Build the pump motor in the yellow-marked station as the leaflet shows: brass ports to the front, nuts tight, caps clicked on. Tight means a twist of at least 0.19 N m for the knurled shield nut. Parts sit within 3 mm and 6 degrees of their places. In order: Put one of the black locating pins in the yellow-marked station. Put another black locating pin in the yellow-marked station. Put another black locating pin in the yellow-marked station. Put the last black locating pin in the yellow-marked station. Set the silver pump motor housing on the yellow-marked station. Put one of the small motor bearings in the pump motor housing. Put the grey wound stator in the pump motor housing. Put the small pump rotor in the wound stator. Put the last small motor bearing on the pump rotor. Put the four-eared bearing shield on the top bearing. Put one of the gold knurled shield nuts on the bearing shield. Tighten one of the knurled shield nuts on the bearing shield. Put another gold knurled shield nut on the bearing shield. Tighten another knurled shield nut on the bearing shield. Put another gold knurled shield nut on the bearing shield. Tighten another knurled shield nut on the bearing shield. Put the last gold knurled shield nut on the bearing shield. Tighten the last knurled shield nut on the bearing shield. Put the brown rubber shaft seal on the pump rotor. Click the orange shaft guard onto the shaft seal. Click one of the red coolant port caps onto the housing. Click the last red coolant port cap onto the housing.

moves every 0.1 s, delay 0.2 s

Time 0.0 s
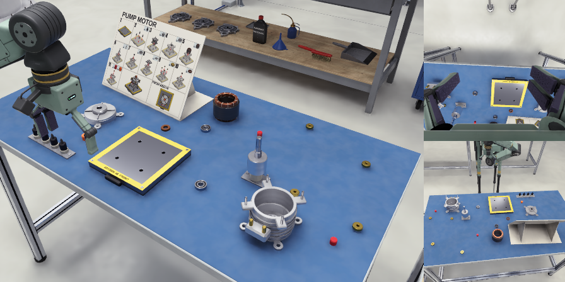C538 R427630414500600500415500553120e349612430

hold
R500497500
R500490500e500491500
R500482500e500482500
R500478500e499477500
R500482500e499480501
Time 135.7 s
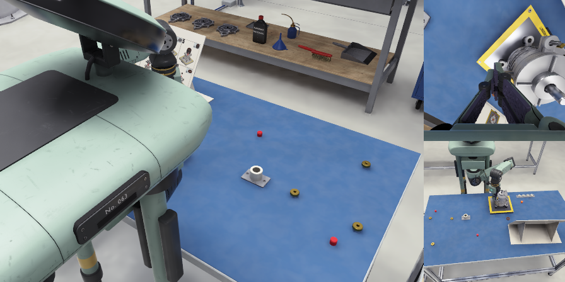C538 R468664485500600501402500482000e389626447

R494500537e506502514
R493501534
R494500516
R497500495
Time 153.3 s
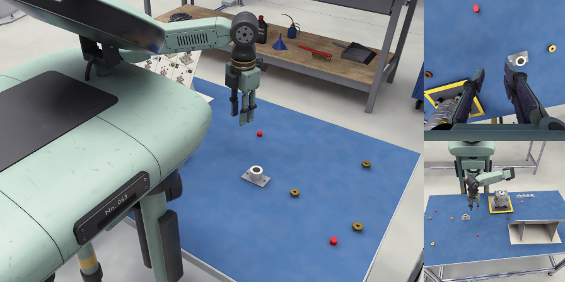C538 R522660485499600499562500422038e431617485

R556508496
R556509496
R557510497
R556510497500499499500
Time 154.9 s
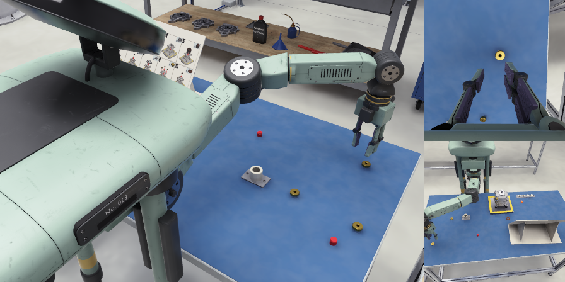C538 R610683479499600499565500424041e519630480

hold
hold
R500500501500500499500
hold
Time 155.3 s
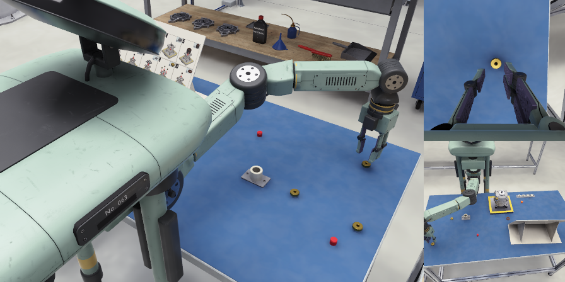C538 R612688479499600500565501424036e523634478

hold
hold
R500504499
R501510499
R502518498
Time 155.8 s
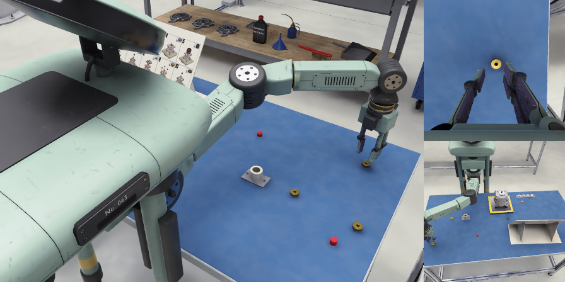C538 R612688479500600500565500424036e522634479

R502521498
R501520498
R501514500
R500507500
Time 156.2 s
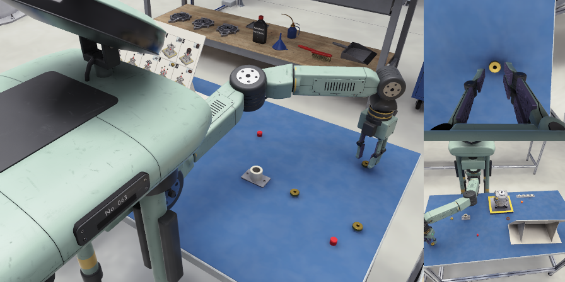C538 R613695479500600500565500424036e523637480

R500503500
hold
hold
R500500500500500500476
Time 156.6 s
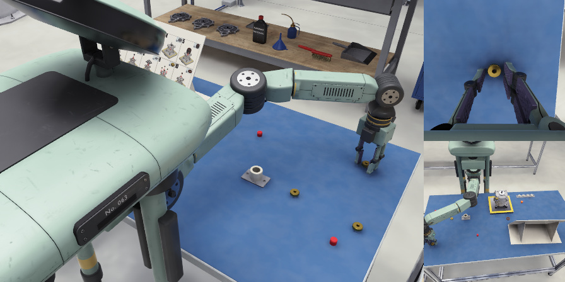C538 R613698479500600500565500424036e523638480

hold
hold
hold
hold
hold
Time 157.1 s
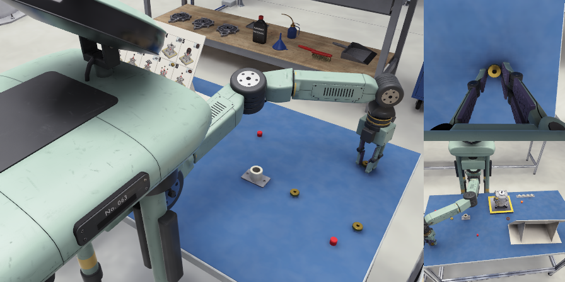C538 R613698479500600500565500424025e523638480

hold
hold
R498494500
R493487501500499500500
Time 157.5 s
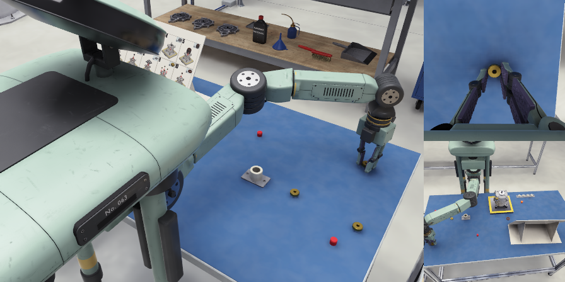C538 R613698479500600500565500424024e523638480

R480480504500497500500
R466478507500495500500
R455477509499493500500
R449476509499492500500
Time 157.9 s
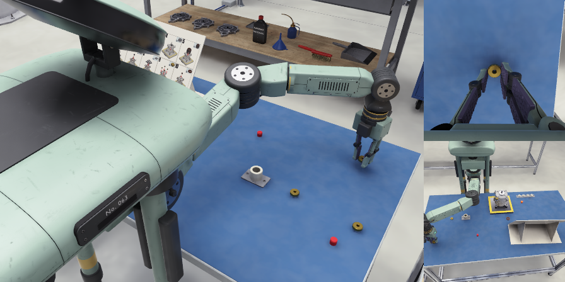C538 R608692480500600501567500426024e519635482

R447478509499492501500
R445479510499492501500
R445479510499492501500
R445479510499492501500e450495512
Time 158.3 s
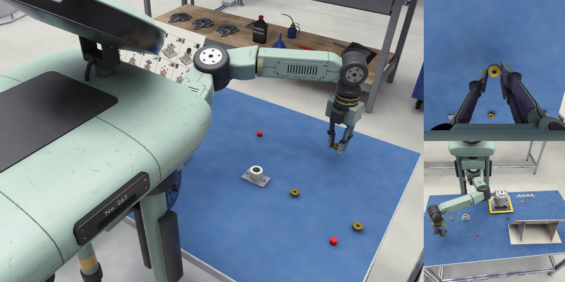C538 R587683483501600501574500433024e499627491

R445480510499492502500e451503511
R444481511500491501500e448502508
R444481511500491501500
R444480510499491501500
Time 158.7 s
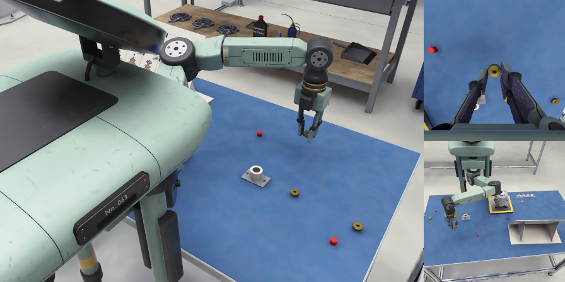C538 R565675487501600500582499442024e477624495

R445481510499492501500
R444482510499492501500
R444482510499492501500
R444482510500492501500
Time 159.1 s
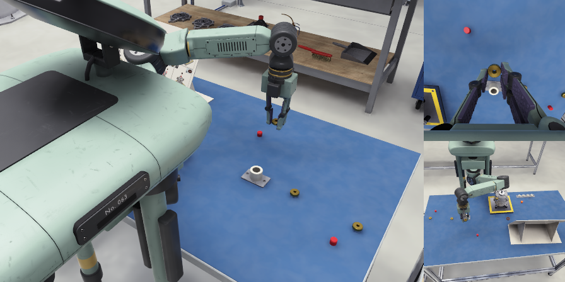C538 R542667491501600500588499452024e455622495

R445483510500492501500
R443483510499491501500
R444483511499491501500
R444484511500492501500e456498472
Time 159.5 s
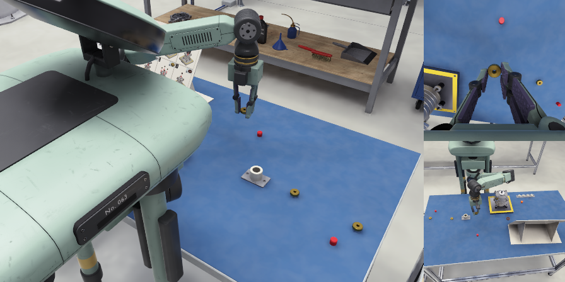C538 R519660495501600501593499463024e433620488

R446486510500492501500
R449488509499492501500
R459492508499494501500
R472497506500496500500
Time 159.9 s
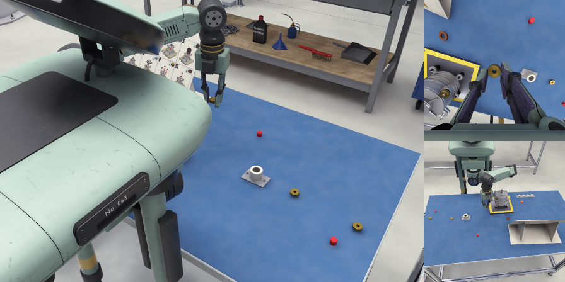C538 R497654498500600500597500474024e415620477

R486500503
hold
hold
hold
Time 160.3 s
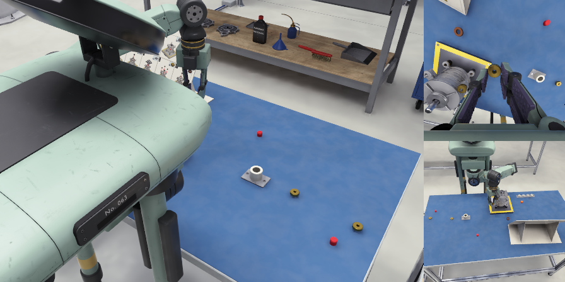C538 R486653500500600500598500479024e407622471

hold
B499500501
B493496508
B482489521
B468480537
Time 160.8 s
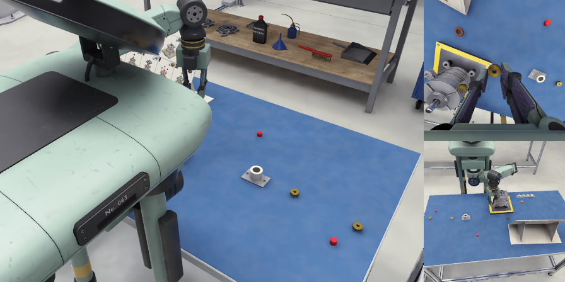C538 R486653500500600500598500479024e407622471

B457473550
B450468559
B448466562
B451468558
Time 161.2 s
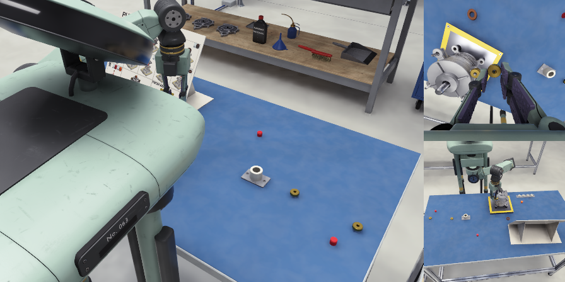C538 R470653489500600500600500490024e397622455

B455471553
B465478542
B478487527
B491495511
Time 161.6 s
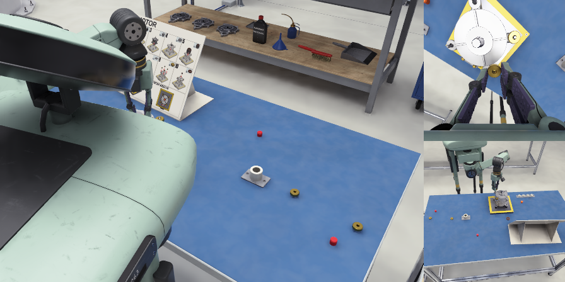C538 R450652470500600500600499506024e382622423

hold
hold
hold
hold
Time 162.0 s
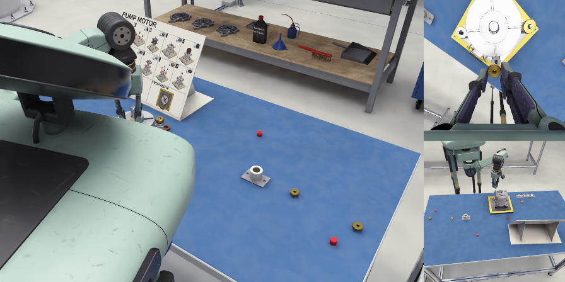C538 R446653466500600500600500510024e379622413

hold
hold
R502500500
R504500500
hold
